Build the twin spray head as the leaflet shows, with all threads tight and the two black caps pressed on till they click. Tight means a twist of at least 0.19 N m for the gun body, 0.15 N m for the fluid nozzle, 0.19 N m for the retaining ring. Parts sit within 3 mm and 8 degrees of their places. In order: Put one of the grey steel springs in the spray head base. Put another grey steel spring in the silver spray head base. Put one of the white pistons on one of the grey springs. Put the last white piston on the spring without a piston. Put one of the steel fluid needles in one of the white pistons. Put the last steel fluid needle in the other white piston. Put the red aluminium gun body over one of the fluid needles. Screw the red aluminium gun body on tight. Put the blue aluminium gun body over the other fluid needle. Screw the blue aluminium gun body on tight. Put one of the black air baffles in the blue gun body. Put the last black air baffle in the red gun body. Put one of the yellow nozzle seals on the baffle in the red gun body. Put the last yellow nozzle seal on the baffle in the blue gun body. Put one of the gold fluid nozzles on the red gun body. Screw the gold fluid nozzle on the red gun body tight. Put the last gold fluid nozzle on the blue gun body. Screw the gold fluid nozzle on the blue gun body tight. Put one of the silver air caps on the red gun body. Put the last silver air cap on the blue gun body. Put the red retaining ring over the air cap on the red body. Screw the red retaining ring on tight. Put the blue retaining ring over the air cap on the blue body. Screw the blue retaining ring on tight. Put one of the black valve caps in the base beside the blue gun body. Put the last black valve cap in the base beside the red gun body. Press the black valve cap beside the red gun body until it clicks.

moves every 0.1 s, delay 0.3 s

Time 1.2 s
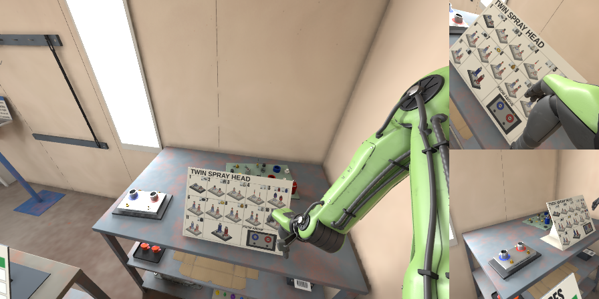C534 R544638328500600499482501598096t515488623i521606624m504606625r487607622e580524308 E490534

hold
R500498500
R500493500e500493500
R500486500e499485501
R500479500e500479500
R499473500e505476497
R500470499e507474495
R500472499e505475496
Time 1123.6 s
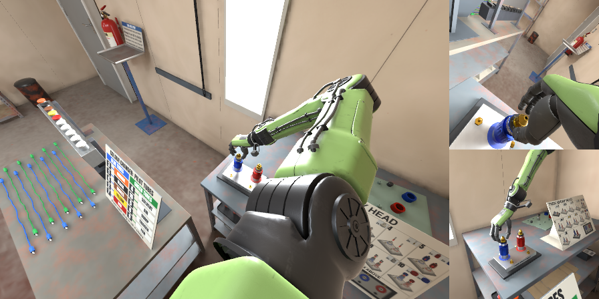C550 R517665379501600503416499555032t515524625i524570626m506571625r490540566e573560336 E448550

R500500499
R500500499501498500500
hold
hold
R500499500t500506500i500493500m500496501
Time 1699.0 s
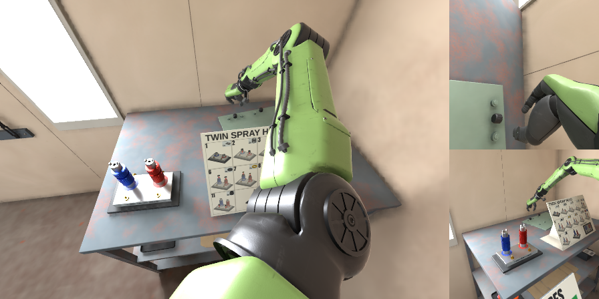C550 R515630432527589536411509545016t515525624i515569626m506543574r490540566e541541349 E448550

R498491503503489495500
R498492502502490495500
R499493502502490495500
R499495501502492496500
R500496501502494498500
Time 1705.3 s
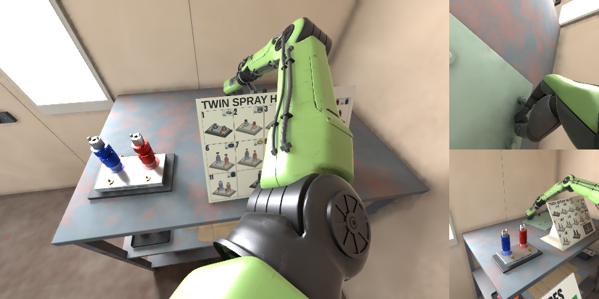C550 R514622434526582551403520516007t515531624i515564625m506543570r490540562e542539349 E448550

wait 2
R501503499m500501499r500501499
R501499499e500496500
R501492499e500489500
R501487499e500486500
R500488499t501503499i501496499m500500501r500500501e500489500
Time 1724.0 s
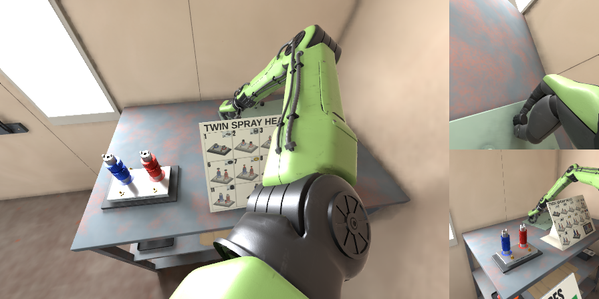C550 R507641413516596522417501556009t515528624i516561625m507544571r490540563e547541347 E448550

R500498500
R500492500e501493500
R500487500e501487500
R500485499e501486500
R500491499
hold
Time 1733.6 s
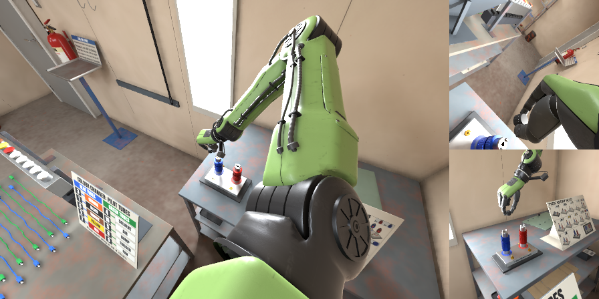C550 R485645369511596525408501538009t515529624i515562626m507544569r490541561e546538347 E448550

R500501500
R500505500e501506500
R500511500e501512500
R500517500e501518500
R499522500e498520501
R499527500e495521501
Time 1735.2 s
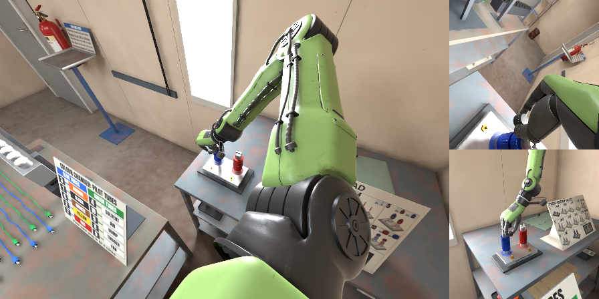C550 R485646369512596523408503538009t515529624i515562626m507544569r490541561e544536348 E448550

R499525500e501523500
R499526500e500523500
R499525500e500523500
R499524499e502524500
R498519500e507524499
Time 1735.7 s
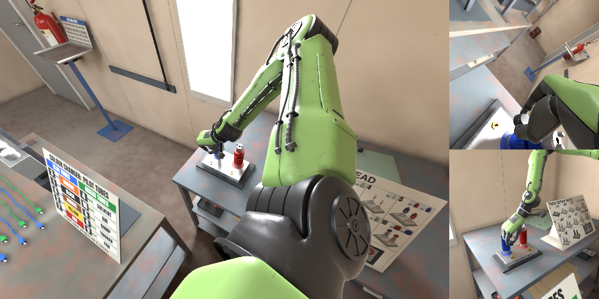C550 R485646369512596523408503538009t515529624i515562626m507544569r490541561e544536348 E448550

R499514500e506519499
R500507500e503510499
hold
hold
R500500498
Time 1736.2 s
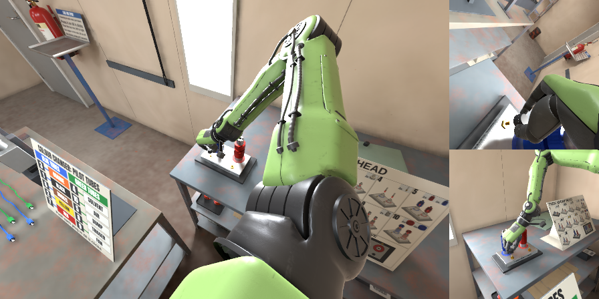C550 R485645369511596524408501538009t515529624i515562626m507544569r490541561e545537347 E448550

hold
hold
hold
R500502499
R500506499e503508500
R500510500e502511500
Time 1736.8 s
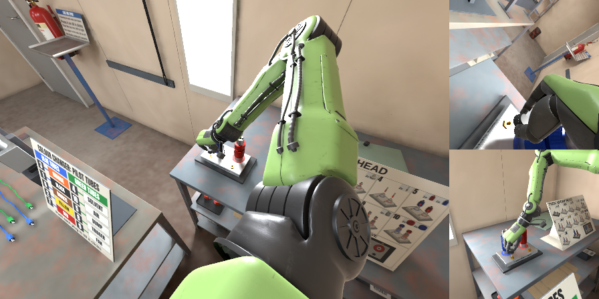C550 R485645368511596524408501538009t515529624i515562626m507544569r490541561e545538347 E448550

R500509500e501509500
hold
hold
R500499500
hold
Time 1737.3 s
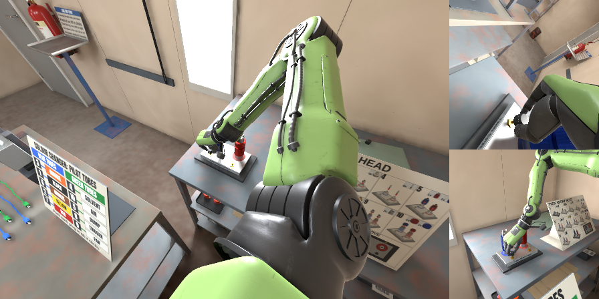C550 R485645368511596524408501538009t515529624i515562626m507544569r490541561e546538347 E448550

hold
R500501500
R500504500e501505500
R500507499e502508500
Re501507500
hold
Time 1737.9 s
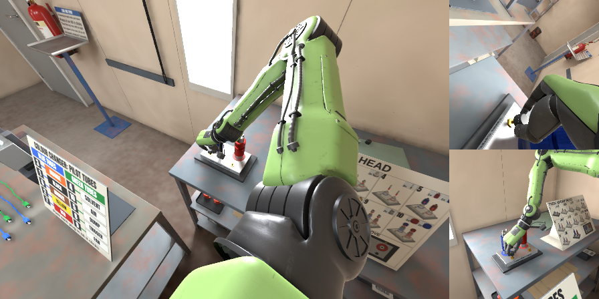C550 R485645368511596524408501538009t515529624i515562626m507544569r490541561e546538347 E448550

hold
R500500500
R500502500
R500505500e501506500
R500507500e501507500
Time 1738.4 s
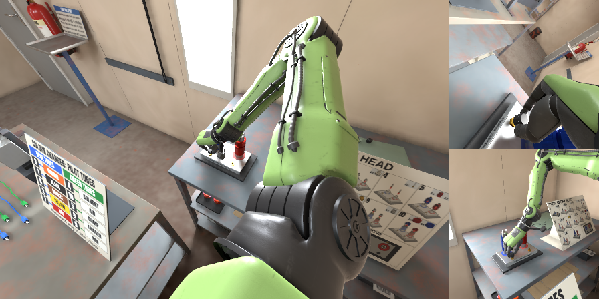C550 R485645368511596524408501538009t515529624i515562626m507544569r490541561e546538347 E448550

hold
hold
hold
Rt502505499i501495499
hold
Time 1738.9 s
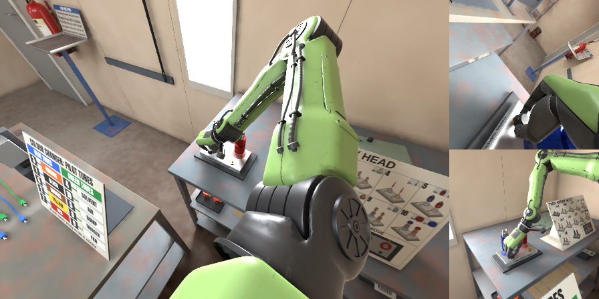C550 R485645368511596524408501538009t515529624i515562626m507544569r490541561e546538347 E448550

Rt502507498i501493498
Rt501512497i501489497m500500499r500500499
Rt502517495i503483494m500500497r500501498
Rt502520494i504481493r500501497
R500500500t502521493i504479492m500500497
Rt502522492i503478491m500501497r500501498
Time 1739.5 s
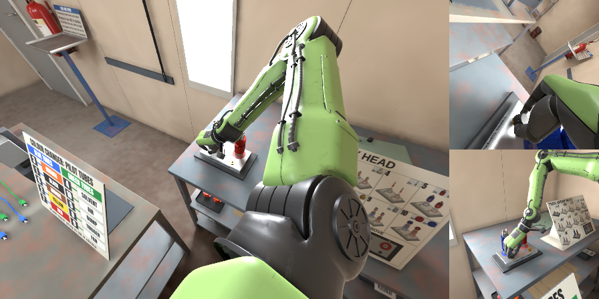C550 R485645368511596524408501538008t516530624i515561626m507544568r490541561e546538347 E448550

Rr500501498
hold
hold
hold
R500503500e501503500
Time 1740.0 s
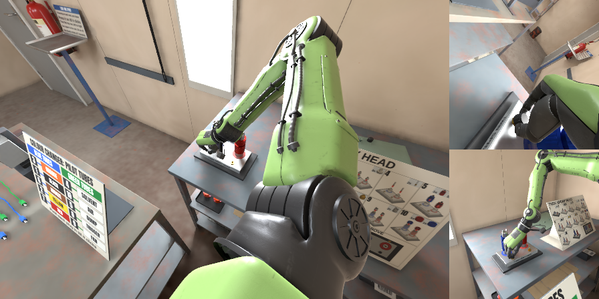C550 R485645368511596524408501538007t515531624i517561626m507545563r490543557e546538347 E448550

R500506500e501506500
R500506500e501506500
Rt505522492
hold
hold
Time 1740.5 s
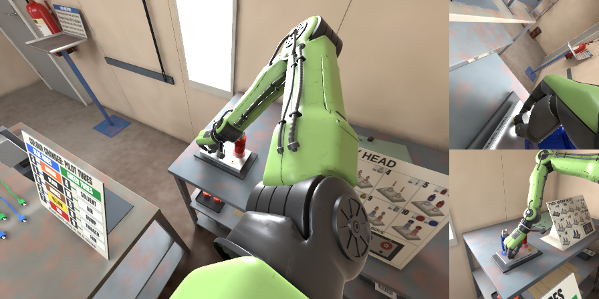C550 R485644369511596525408501538007t514531624i517560625m507545563r490543556e546537348 E448550

Rt503511497i501489496
Rt499500500i500500501
Rt500501500i500499500
hold
hold
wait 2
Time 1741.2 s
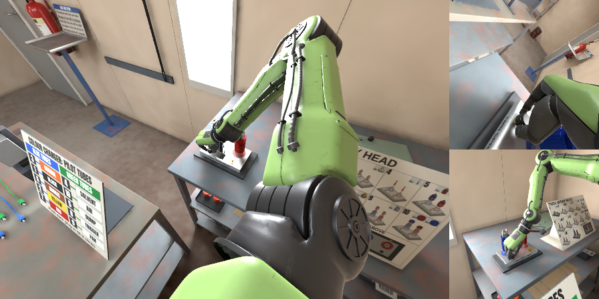C550 R485645368511596524408501538010t513528624i517561626m507545563r490543556e546538347 E448550

R500498501t501503499e500498500
R500495500t501504499i501497499e500494500
R501493500e501493500
Rt502502500i499497499m500499506r500498505e501496500
R500498500t502504499i499493498m499499510r500497509
Rt501506499i500490497m499499506r500498505
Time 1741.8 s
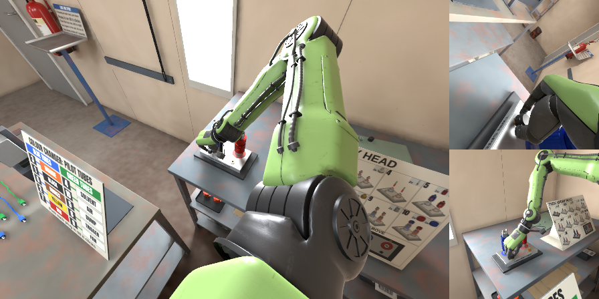C550 R485645368511596524408501538010t513528624i517561626m507545563r490543556e546538347 E448550

Rm500500499r500501499
Rr500500497
Rt501504499i501495499m500500499r500500499
Rt500501500i500499500m500500502r500499502
Rt500499500i500501500
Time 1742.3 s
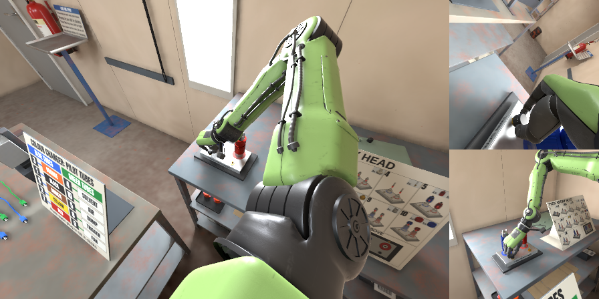C550 R485645368511596524408501538008t514529624i516561626m506544570r490541562e546538347 E448550

Rt500497500i499502500m500500502r500500502
Rt500496500i499503500
Rt500496500i499504500
Rt500499500i500505500
Rt501500500m500500502r500500502
hold
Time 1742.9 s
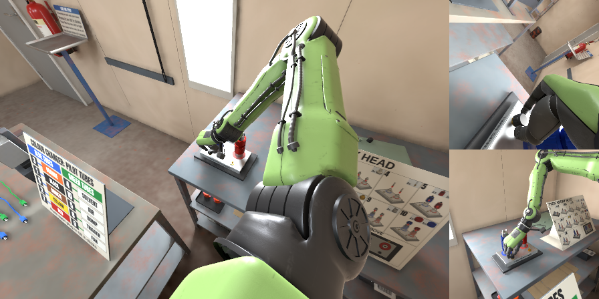C550 R485645368511596524408501538013t514526624i515564626m507544571r490541563e546538347 E448550

Ri500501499m500500502r500500502
hold
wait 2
Rm500500501r500500501
R500497500e501498500
R500492500e501492500
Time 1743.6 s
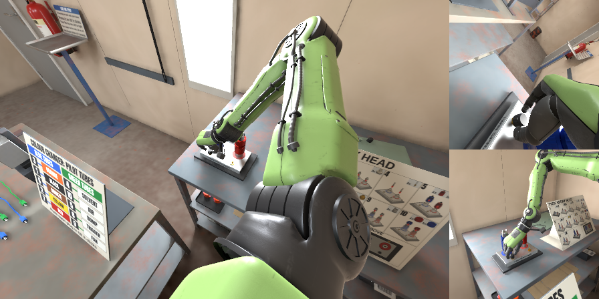C550 R485645368511596524408501538016t515525624i515569625m507544574r490541565e546538347 E448550

R500488500e501489500
R500490499e501491500
hold
hold
hold
Rt500504500i499497500
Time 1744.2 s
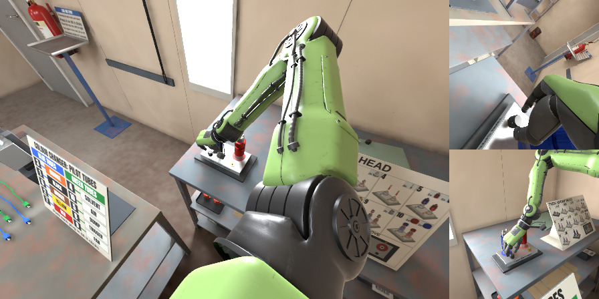C550 R485645368511596524408501538016t515525624i515569625m507544574r490541566e546538347 E448550

hold
Rt500504500i500496500
Rt500504500i500496500
Ri500496500
Rt500503500i500496500
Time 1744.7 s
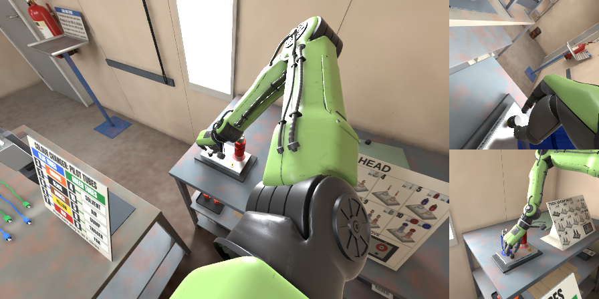C550 R485645368511596524408501538012t515528624i515567625m507544574r490541566e546538347 E448550

Rt500503500i500496500
Rt500503500i501496500
Rt500503500i501496500
Rt500504500i501496500
Ri500496500
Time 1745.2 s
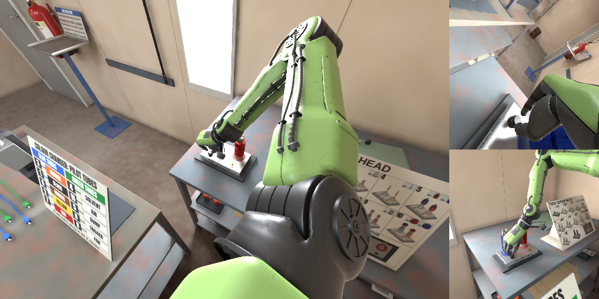C550 R485645368511596524408501538005t515533624i515562625m507544574r490541566e546538347 E448550

Rt500504500i500496500
Rt500504500i500496500
Rt500504500i501495500
Rt500504500
Rt500503499i501496499
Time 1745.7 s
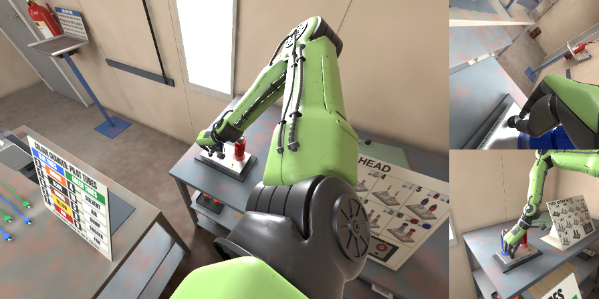C550 R485645368511596524408501538000t515538624i516555625m507544574r490541566e546538347 E448550

Rt501513495i502486494m500500498r500500498
Rt501511496i502489496m500500497r500500497
Rt501508498i502491497m500500497r500500497
Rm500500497r500500498
hold
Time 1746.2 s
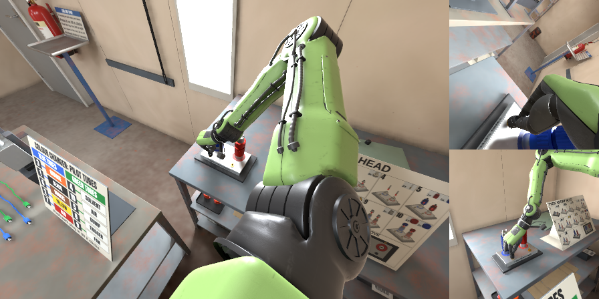C550 R485645368511596524408501538000t515540624i517553626m507544574r490541566e546538347 E448550

R500502500
R500506500r500500499e500506500
R500510500e501510500
R501512502t503508497i501490496e503511499
R503511504t505508498i501492497m500500499e506509499
Rt507508498
